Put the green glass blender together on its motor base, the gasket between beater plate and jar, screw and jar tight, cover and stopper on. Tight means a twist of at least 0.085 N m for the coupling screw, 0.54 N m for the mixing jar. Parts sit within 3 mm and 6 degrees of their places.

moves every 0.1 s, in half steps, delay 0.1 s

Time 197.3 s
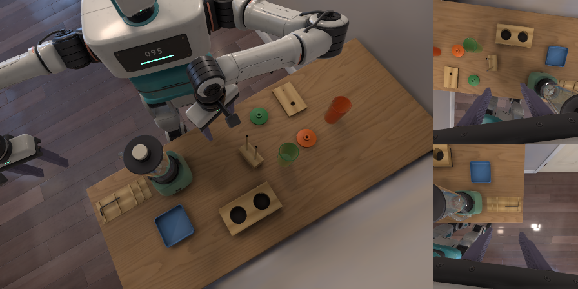C570 R356673296500600501407500463066e304635341 L477676324500600501429501430074e541626358

hold
hold
hold
hold
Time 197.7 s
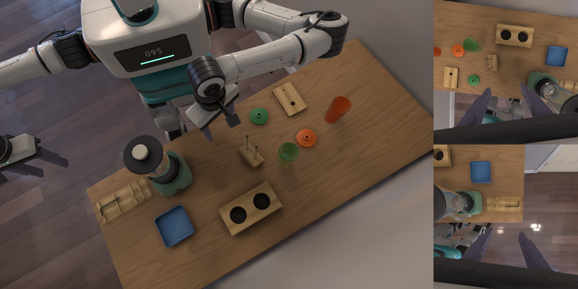C570 R356673296500600501407500463066e304635341 L477676324500600501429501430074e541626358

done
